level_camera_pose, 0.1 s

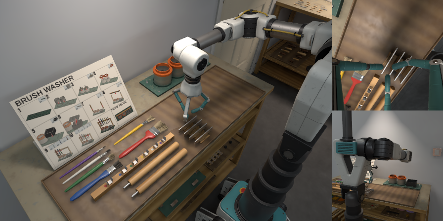R 106 778 720, 0 100 0, 70 0 -71, 26, tips 0 -19 167, 17 10 167, -17 10 167. Base. Camera 851, 1 72 70, 100 -2 0
R527695430500600500570500429026t500500500i500500500m500500500 B500500500

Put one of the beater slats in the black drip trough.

R527695430500600500570500429025t500502500i498499500m502499500
